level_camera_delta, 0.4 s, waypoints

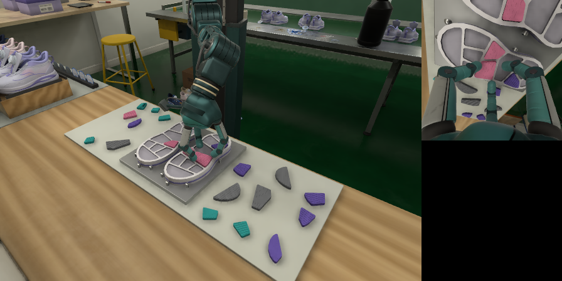R -28 416 528, 0 100 0, 71 0 71, 43, tips 0 -30 153, 26 15 152, -26 15 152. Base. Camera 1300, -1 59 81, 100 1 0

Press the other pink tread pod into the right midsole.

R506493503502500497501i500500500m500500500
